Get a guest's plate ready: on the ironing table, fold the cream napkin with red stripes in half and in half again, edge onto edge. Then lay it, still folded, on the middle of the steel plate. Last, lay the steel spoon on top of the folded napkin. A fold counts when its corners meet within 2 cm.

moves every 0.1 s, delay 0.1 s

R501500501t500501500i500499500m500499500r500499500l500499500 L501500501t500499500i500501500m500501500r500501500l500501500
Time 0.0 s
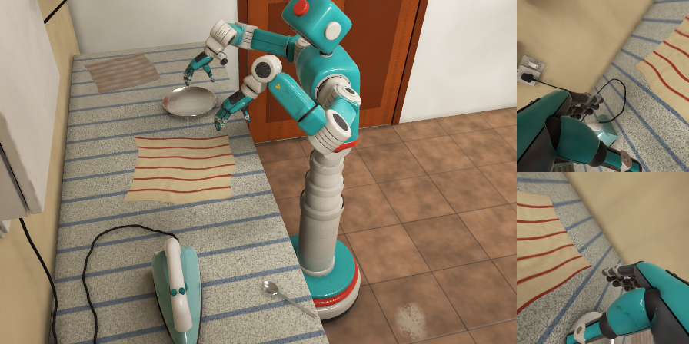C541 R457698576500600500403500477063t510492581i514569582m503570583r492570580l481569568e491685627 L485678496500600500597500523063t510508581i514431582m503430583r492430580l481431568e542673480

R497505499500501500500t500509501i500491501m500493500r500493500l500494503 L491509503500501500500t500491501i500509501m500507500r500507500l500506503
R491513497500503500500t500518503i500490502m500494500r500493500l500495503 L475525506500503500500t500482503i500510502m500506500r500508500
R485518496500505500500t500505500i500496500m500495500r500495500l500498501 L463536508500505500500t500494500i500504500m500505500r500505500l500502501
R484520496500505500500t500502499i500497499m500495500r500495500l500498501 L460539508500505500500t500498499i500503499m500505500r500505500l500504502
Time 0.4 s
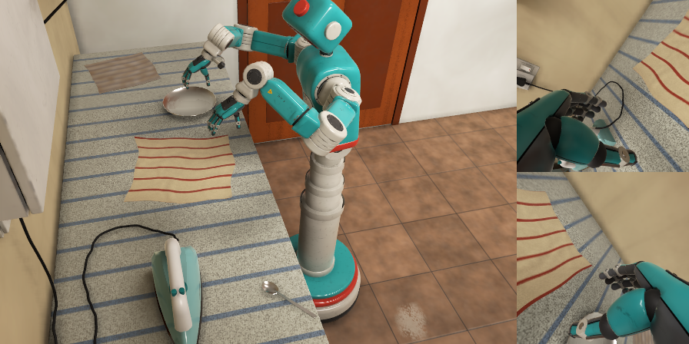C541 R453702575500600501402500481048t510505584i514561584m503564583r492563580l481564570e490687625 L476687498501600500598499519048t510495584i514439584m503436583r492437580l481437570e537676481

R484520495500505500500t500497499i500499499m500495500l500496502 L460539508500505501500t500503498i500501499m500505500
R485520496500505500500t500501500i500499500m500499500 L461540508500505501500t500497500i500502500m500502500
R485520495499505501500t502527495i500486499m500492499 L461539509500505501500t502471495i500515499m500509499
R485520495499505501500t500503500i500497500m500499500 L460539509500505500500t500500501i500501500m500501500
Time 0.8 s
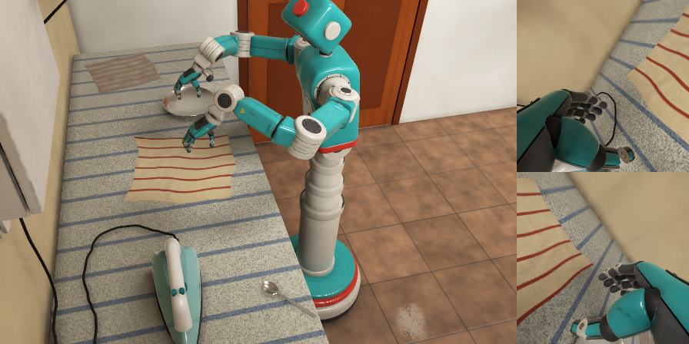C541 R446711573500600500401500488041t510508583i514557583m503559583r492560580l481560572e489691621 L459703501500600500599500512039t510491582i514444583m503441583r492440580l481440572e527682486

R485520495500505500500t501519496i500489499m500493499 L460539509500505501500t500506500
R485520496500505500500t499486500i500507500m500503500 L460539508499505501500i500492500
R489515497t500488500 L471529506
R495507499i500508500 L487514504500502501500
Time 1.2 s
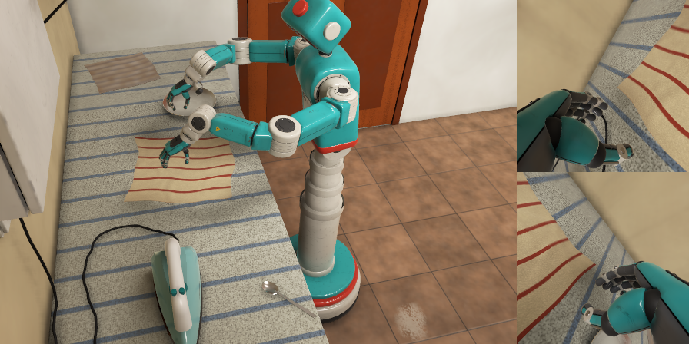C541 R439719571500600500400500494037t510510582i514556583m503558582r492560580l481560572e488694616 L443718504500600500600500506045t510496583i514441583m503441583r492440580l481440572e515688497

Rt500493500
hold
R502499501500501500500
hold
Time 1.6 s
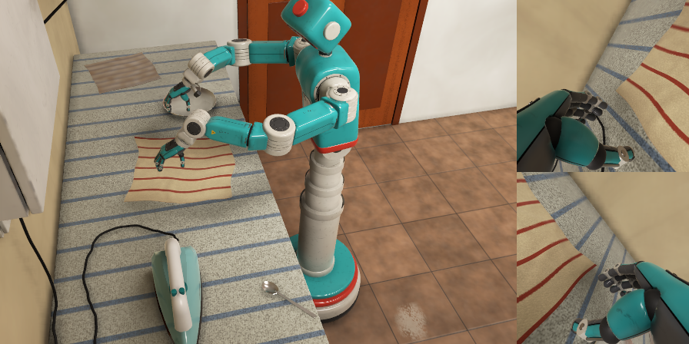C541 R439719571500600500400500495046t510503582i514559583m503559582r492560580l481560572e488694616 L442719504500600500600500505046t510497582i514441583m503441583r492440580l481440572e514688498

hold
hold
hold
R503499500 L504499501
L505498502
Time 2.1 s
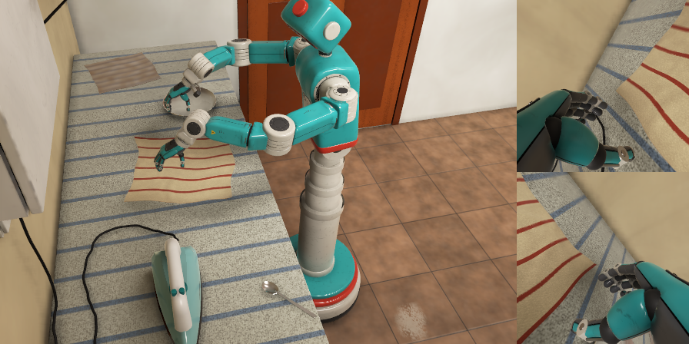C541 R439719571500600500400500495046t510503582i514559583m503559582r492560580l481560572e488694616 L442719504500600500600500505046t510497582i514441583m503441583r492440580l481440572e514688498

R503498501 L505499502
L504499501
hold
hold
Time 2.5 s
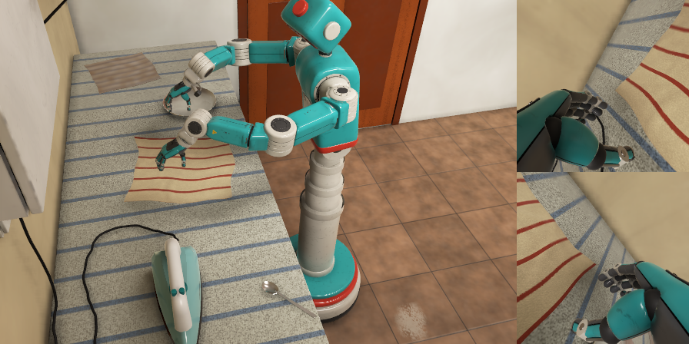C541 R440719571500600500400500495046t510503582i514559583m503559582r492560580l481560572e488694616 L443719504500600500600500505046t510497582i514441583m503441583r492440580l481440572e515688497

hold
Re500495500
Re499488500
Re499484500
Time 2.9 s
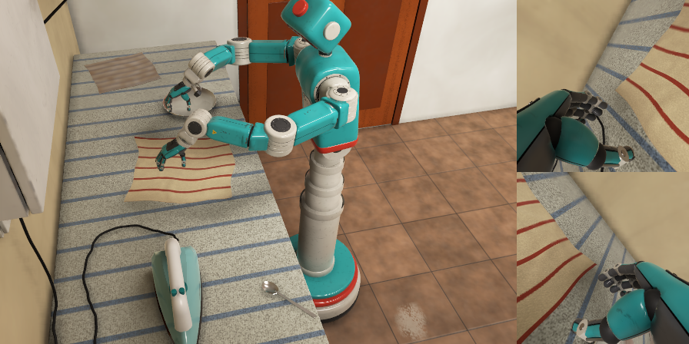C541 R440719571500600500400500495046t510503582i514559583m503559582r492560580l481560572e488692617 L443719504500600500600500505046t510497582i514441583m503441583r492440580l481440572e515688497

Re499484499
Re499485498
Le498497503
hold
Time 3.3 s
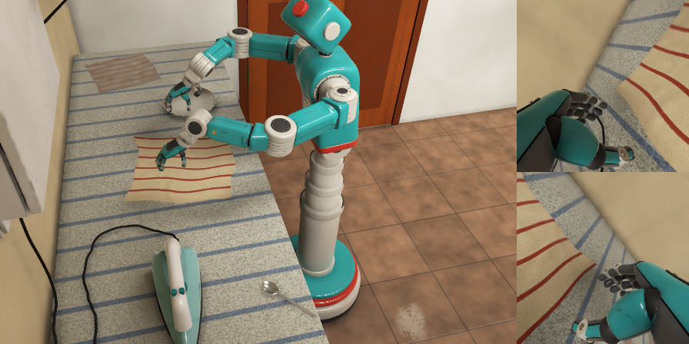C541 R440719571500600500400500495046t510503582i514559583m503559582r492560580l481560572e488686618 L443719504500600500600500505046t510497582i514441583m503441583r492440580l481440572e515688497

hold
hold
R501500500
R501503500e499508497 L502502501e497507504
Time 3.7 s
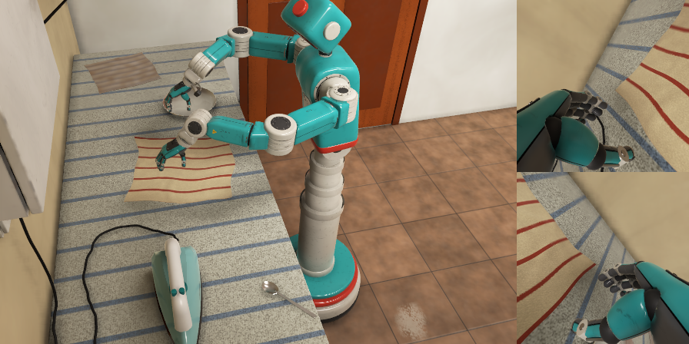C541 R440719571500600500400500495046t510503582i514559583m503559582r492560580l481560572e488686617 L443719504500600500600500505046t510497582i514441583m503441583r492440580l481440572e515687497

R502509500e498522496 L502509501e495519505
R502517500e498534496 L502518501500500499500e495530505
R501524501e498542495 L502525501e495536505
R501525501e498540495 L502524501e495535504
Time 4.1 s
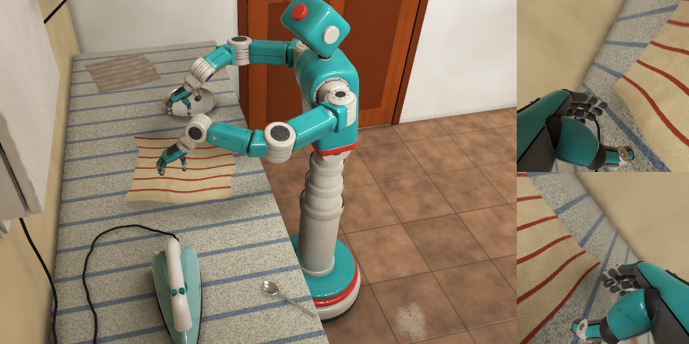C541 R439726571500600500400500495046t510503582i514559583m503559582r492560580l481560572e487698617 L443726504501600500600499505046t510497582i514441583m503441583r492440580l481440572e514698497

R502522501e498536495 L502522501e496531503
R502520500e498534495 L503520501e496529503
R502520501e498533494 L502519501e496528503
R502520501e498533494 L502519501e495529504
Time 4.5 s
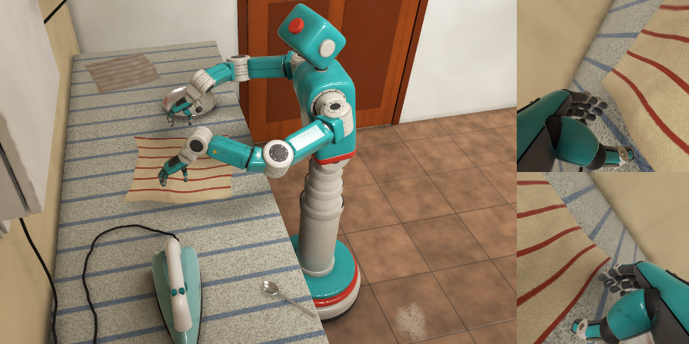C541 R440735571500600500400500495046t510503582i514559583m503559582r492560580l481560572e487712616 L443735504500600500600499505046t510497582i514441583m503441583r492440580l481440572e513711497

R501517501e498533493 L502517501e495529504
R501511500e498530491 L502512501e495526504
R502504500e499519492 L502504501e495515506
Re500508494
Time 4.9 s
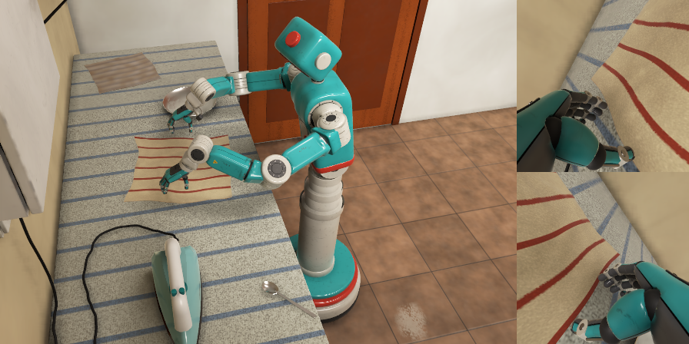C541 R439740571500600500400500495046t510503582i514559583m503559582r492560580l481560572e486724614 L443740504501600500600499505046t510497582i514441583m503441583r492440580l481440572e512721498

hold
hold
hold
R500506501 L501505500500499501500
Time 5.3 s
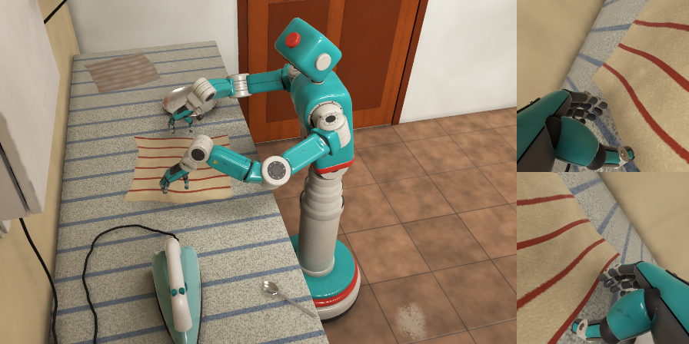C541 R440740571500600500400500495046t510503582i514559583m503559582r492560580l481560572e486724614 L443740504500600500600500505046t510497582i514441583m503441583r492440580l481440572e512721498

R499511501500499500500 L501511500
R498514501 L500514500
R498513501 L500513500500499500500
R499508501 L501508501
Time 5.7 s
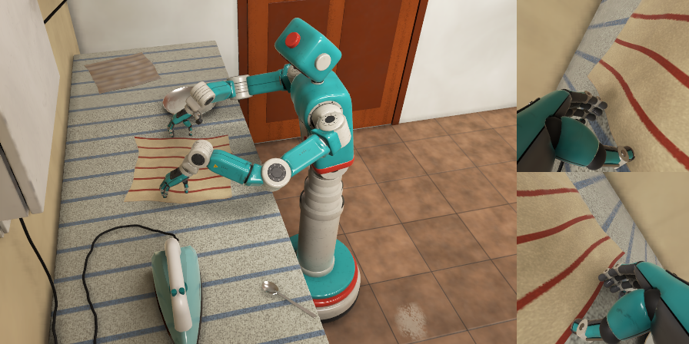C541 R438745571500600500400500494046t510503582i514559583m503559582r492560580l481560572e487727614 L442745504500600500600500506046t510497582i514441583m503441583r492440580l481440572e512723499

hold
hold
hold
hold
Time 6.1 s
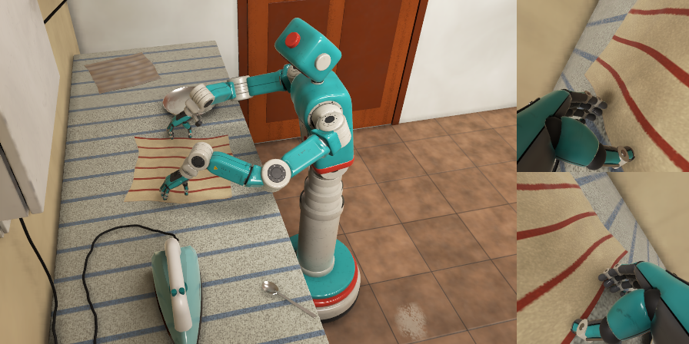C541 R438746571500600500400500494046t510503582i514559583m503559582r492560580l481560572e487727614 L442746504500600500600500506046t510497582i514441583m503441583r492440580l481440572e512724499

L501499500
hold
L501499501
hold
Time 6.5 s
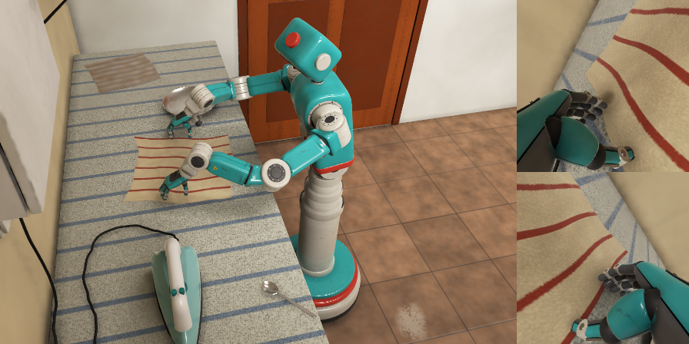C541 R438746571500600500400500494046t510503582i514559583m503559582r492560580l481560572e487727614 L442746504500600500600500506046t510497582i514441583m503441583r492440580l481440572e512724499

hold
hold
R502503501 L502502500
R502506501500499500500 L502505500
R501507500 L503507501
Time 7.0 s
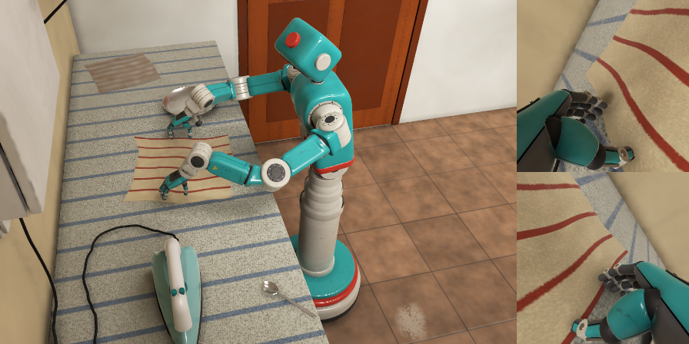C541 R438747571500600500400500494046t510503582i514559583m503559582r492560580l481560572e487727614 L442747504500600500600500506046t510497582i514441583m503441583r492440580l481440572e512724499

R501506500 L503506501
hold
R502501501m500500501 L502501500
hold
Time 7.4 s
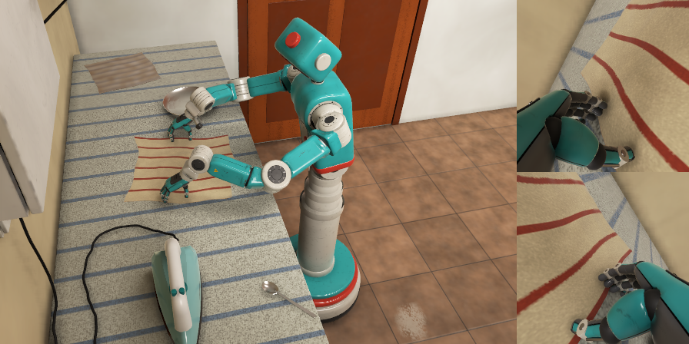C541 R438748571500600500400500493046t510503582i514559583m503559582r492560580l481560572e488728614 L442749504500600500600500506046t510497582i514441583m503441583r492440580l481440572e513725499

hold
R501501500500500500500t500506500i500494500m500495500r500495500l501495500 Lt500497500i500505500m500505500r500505500l501505500
hold
Rt500506500i500494500r500495500l500495500 Lt500496500i500505500m500505500r500505500l500505500
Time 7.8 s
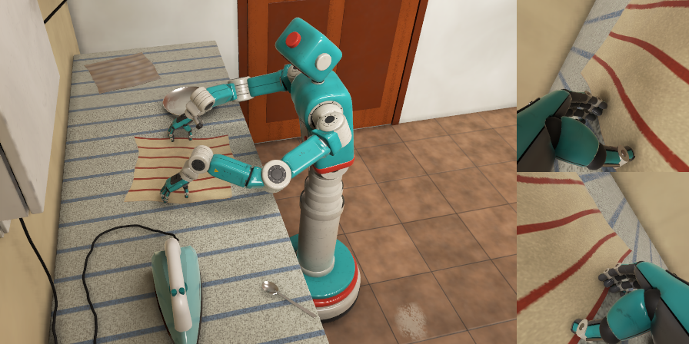C541 R438748571499600500400499493043t510504582i514556583m503558582r492557580l482557572e488728614 L442749504500600500600500506044t510496582i514443583m503443582r492443580l482443572e513725499

Rt500506500i500495500m500495500r500495500l500495500 Li500505500m500505500r500505500l500505500
Ri500495500m500495500r500495500l500494500 Lt500496500i500505500m500505500r500505500l500506500
Rt500505500i500495500r500495500 Li500505500m500505500r500505500l500505500
Rt500504500i500495500m500496500r500495500l500495500 Lt500496500i500505500m500504500r500505500l500505500
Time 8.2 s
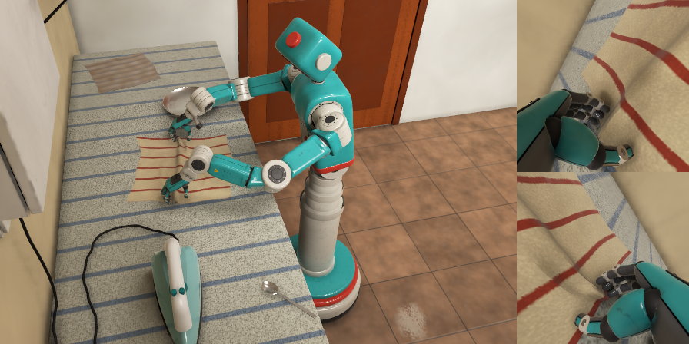C541 R438748571500600500400500493033t510509582i514551583m503552582r492551580l482550572e488728614 L442749504500600500600500506036t510495582i514449583m503449582r492449580l482450572e513725499

Rt500505500i500495500m500496500r500495500l500495500 Lt500495500i500505500m500504500r500505500l500505500
Ri500495500m500496500r500495500l500495500 Li500505500m500504500r500505500l500505500
Rt500504500i500495500m500496500r500495500l500495500 Lt500495500i500505500m500504500r500505500l500505500
Rt500504500i500495500m500496500r500495500l500495500 Lt500495500i500505500m500504501r500505500l500505500
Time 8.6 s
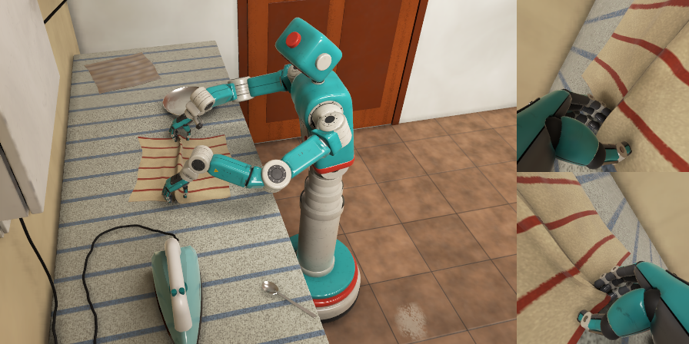C541 R438748571500600500400500493025t510512582i514546583m503548582r492545580l482544572e488728614 L442749504500600500600500506028t510492582i514454583m503453582r492455580l482455572e513725499

Rt500504500i500495500m500496500r500495500l500495500 Lt500494500i500505500m500504501r500505500l500505500
R502502501t500505500i500495500m500496501r500495500l500495500 Lt500494500i500505500m500505500r500505500l500505500
Rt500505500i500495500m500496501r500495500l500495500 Lt500494500i500506500m500505500r500505500l500505500
Rt500505500i500495500m500496500r500494500l500495500 Lt500493500i500506500m500505500r500505500l500505500
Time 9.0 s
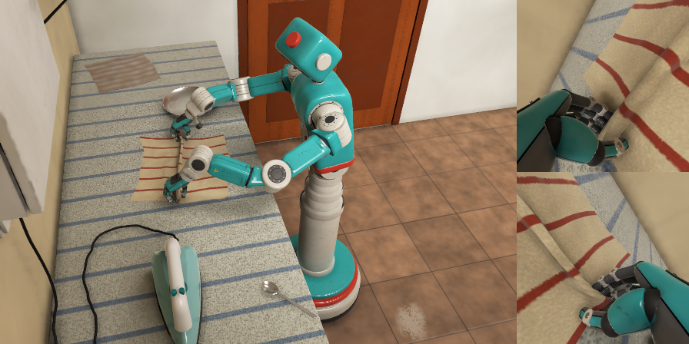C541 R438748571500600500400500493017t510515582i514541583m503543583r492539581l482538572e488728614 L442749504500600500600500506018t510487582i514460583m503459583r492461580l482461572e513725499

Rt500505500i500495500m500495500r500494500l500495500 Lt500493500i500506500m500505500r500505500l500505500
Rt500506500i500495500m500495500r500494500l500495500 Lt500493500i500506499m500505500r500505500l500505500
Rt500506500i500495500m500495500r500494500l501495500 Lt500493499i500506498m500505500r500506500l501505500
Rt500506500i500495499m500495500 Lt500492499i500506498m500505500r500506500
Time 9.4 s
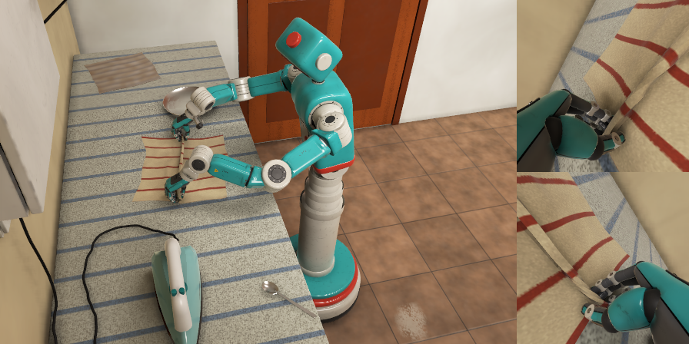C541 R438748571500600500400500493006t510520582i514536583m503537583r492532581l481532572e488728614 L443748504500600500600500506005t510481583i514467583m503465583r492467581l481467572e512725499

Rt500507499i500494498m500495500r500497499 L501501501t499493500m500505500
Rt500508500i500495498m500495500 Lt499494500m500505500
Rt500508499i500497499m500495500 Lt500494499i499501499m500502499
Rt500503499m500495499 Lt501488496i499505498m500504498
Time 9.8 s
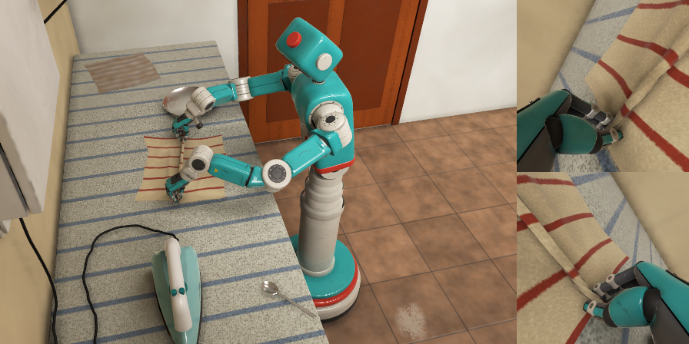C541 R438748571500600500400500493000t510522584i514532582m503533583r492528580l483530572e488728614 L442748504500600500600500506000t510478584i515469582m503469584r492472581l482470572e512725499

Rt500504498i499498499m500496499 Lt501482493i498508496m500505497
Rt501513496m500497498 Lt502480492i498510495m500506497
Rt501519494i499496498m500497497 Li497509496
Rt502523492i499494497m501496497
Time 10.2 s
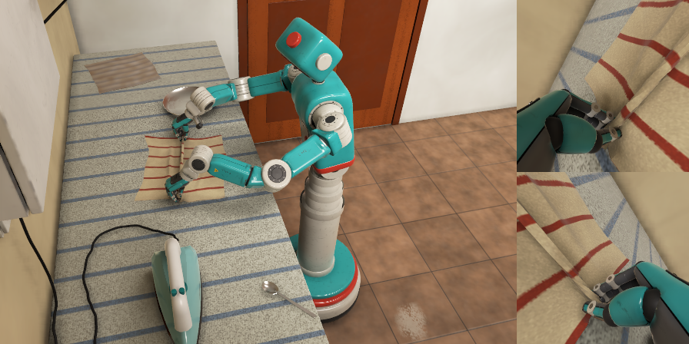C541 R438748571500600500400500493000t510522583i514532582m502531583r492528580l483530572e488728614 L442748504500600500600500506000t510476583i516469582m503470583r492472581l482470572e512725499

Ri499493497
R500500501 L501499501
R500497501 L501495501
R501491501 L502489500
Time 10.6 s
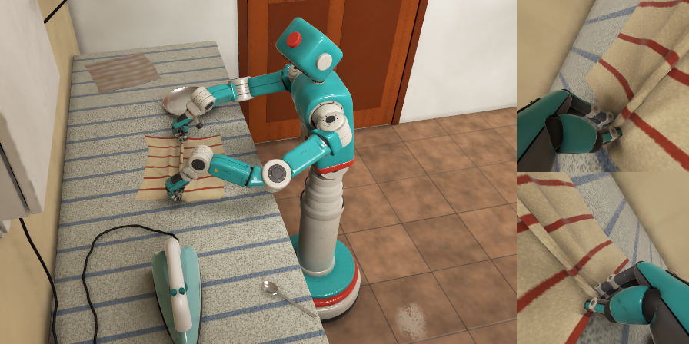C541 R438748571500600500400500493000t510524583i513534583m504532583r492528580l483530572e487728614 L442748504500600500600500506000t511476583i516469582m505470583r492472581l482470572e512725499

R502483501 L503483500
R503479501 L503480501
R502479501 L502479501
R502484501 L502484501
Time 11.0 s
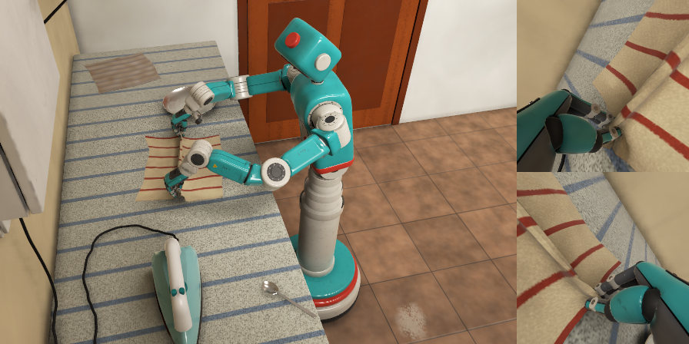C541 R438742571500600500400500493000t510525583i513534583m504532583r492528580l483530572e486725613 L442742504500600500600500506000t511476583i516469582m505470583r492472581l482470572e511721499

L502491501
R501497500
L502499500
hold
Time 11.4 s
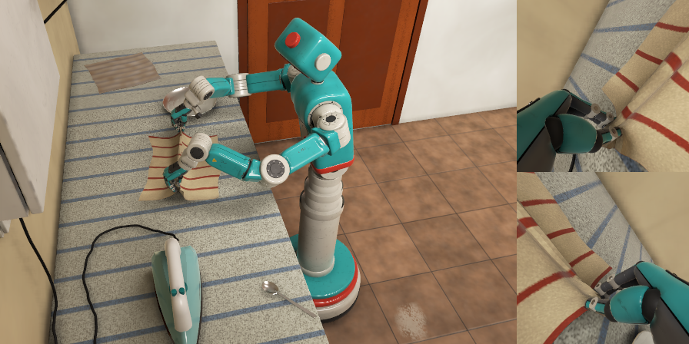C541 R438739571500600500400500493000t510525583i513534583m504532583r492528580l483530572e486723613 L442738504500600500600500506000t511476583i516469582m505470583r492472581l482470572e511720499

hold
R502500501
R505490502 L506490502
R510471503500499500500 L513471503500499500500
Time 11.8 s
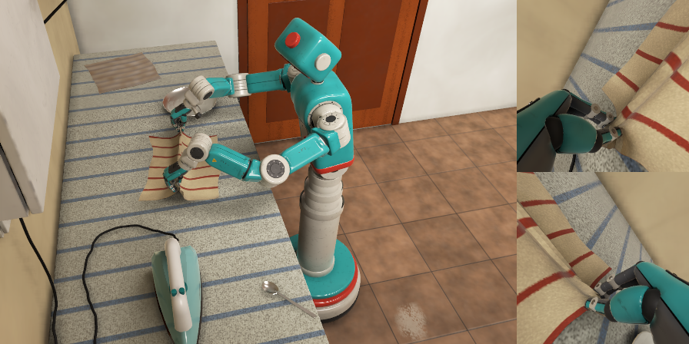C541 R438738571500600500400500493000t510525583i513534583m504532583r492528580l483530572e486723613 L442738504500600500600500506000t511476583i516469582m505470583r492472581l482470572e511720499

R517458504500498500500 L522458505500498500500
R523457506500497500500e497479504 L529457507500498500500
R527461507500497500500e499476510 L535462508500497500500
R531466508500497500500e501472514 L539466508500496500500
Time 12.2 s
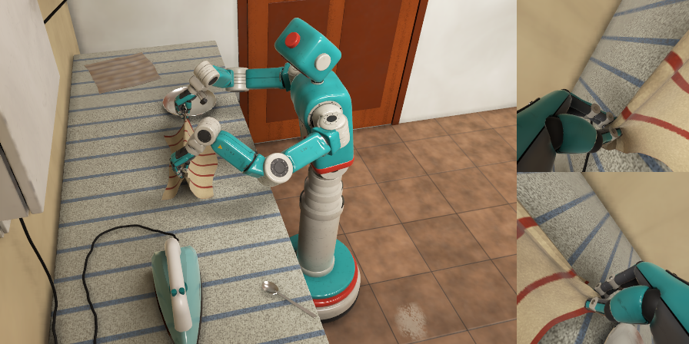C541 R445723573500600500400500490000t510525583i513534583m504532583r492528580l483530572e485715616 L451722506499600500600501509000t511476583i516469582m505470583r492472581l483470572e514715494

R535471509500496500500e504474518 L544471509500496500500e513489485
R538477509500496500500e506477519 L548476511500497500500e519486481
R541483510500496500500e508481519 L551484512500497499500e524483479
R543490510500497499500e509484520 L552491512500496499500e527482480
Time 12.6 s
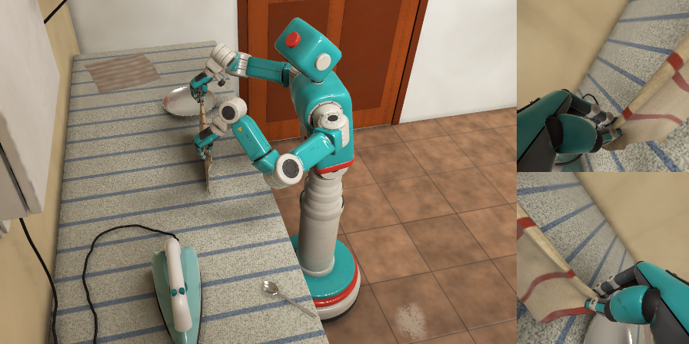C541 R460712576499600500401499485000t510525583i513534583m504532583r492528580l483530572e487705624 L469711510499600500599501514000t511476583i516469582m505470583r492472581l483470572e522709487

R544496510499497499500e511485520 L553497512e529483482
R544499510500497499500e512485519 L552499512501497499500e531484484
R544500510500497500500e513485517 L551500512e531483487
R543500510e514483516 L549500512501498500500e531483490
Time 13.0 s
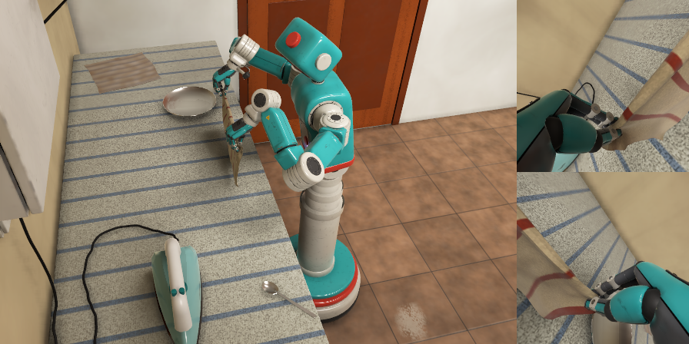C541 R477710580499600500402499481000t510525583i513534583m504532583r492528580l483530572e492698632 L490710514499600499598501519000t511476583i516469582m505470583r492472581l483470572e535702480

R536504509500498499500e513486514 L542504510500497500500e526488494
R525509506500497499500e511492512 L529508507501497499500
R507516501500497499500e507500509 L509514503
R488522497 L489522498500499499500
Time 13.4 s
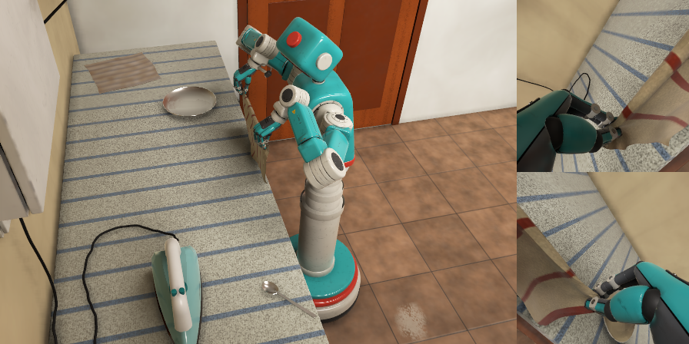C541 R490713583499600500403499478000t510525583i513534583m504532583r492528580l483530572e497694637 L505712517499600500597501522000t511476583i516469582m505470583r492472581l483470572e543700477

R473524494 L474525494
R466522492 L467523493500500500500
R464521491 L464521492
R463522491 L463521491
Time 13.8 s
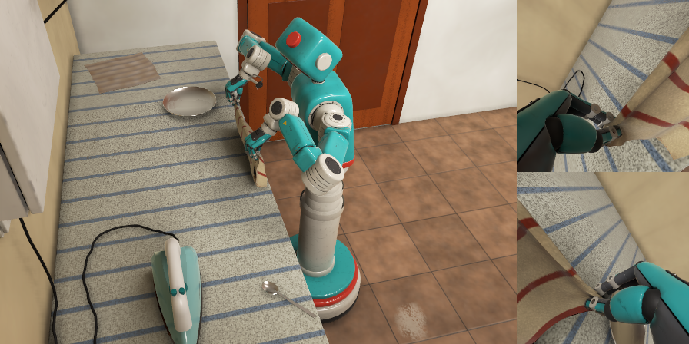C541 R478722580500600500403500477000t510525583i513534583m504532583r492528580l483530572e495701636 L494722515500600500597500523000t511476583i516469582m505470583r492472581l483470572e539706478

R462523491 L462523491
R462525492 L462526491
R464527492 L463527491
R465528492 L465528492
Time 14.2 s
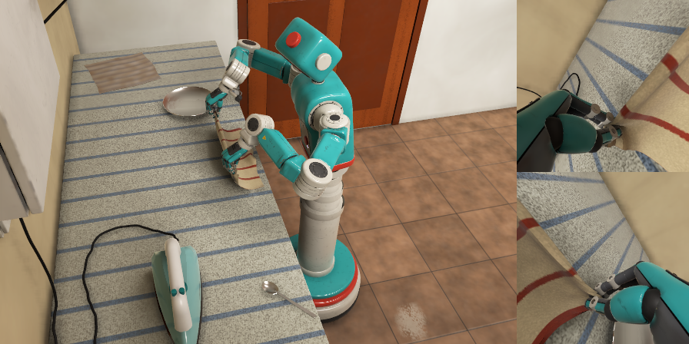C541 R463732577500600500403501477000t510525583i513534583m504532583r492528580l483530572e491707632 L478732511501600500597500523000t511476583i516469582m505470583r492472581l483470572e533711480

R467527492 L467527493
R469525493 L469525493
R473521494 L473520493
R477516495 L477515494
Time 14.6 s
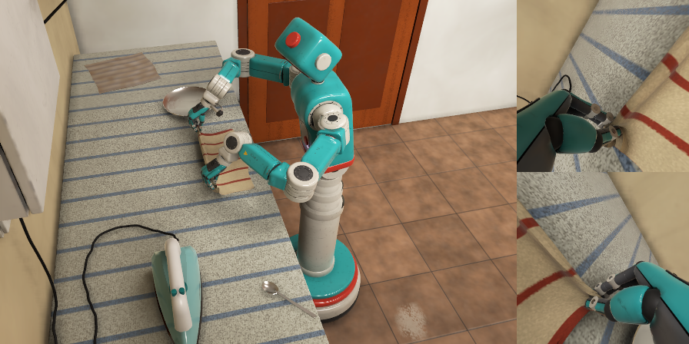C541 R449743573500600500403500477000t510525583i513534583m504532583r492528580l483530572e488712626 L464743508500600500597500523000t511476583i516469582m505470583r492472581l483470572e527716484

R484510496t501516494i500493497m499496498r500502501l499502501 L484510496t501484494i497506497m498504498r499497500l499498501
Rt500502498i501504500m498506500r499509502l497512502 Lt500497498i498496500m498494500r498489502l497488502
Rt500487499i501517500m498519500r498523502l497522501 Lt499512500i499482502m499481501r499477501l498480501
Rt500481499i501520499m499521499r499522500l500524499 Lt500518500i499474501m500473501r500478500l501477499
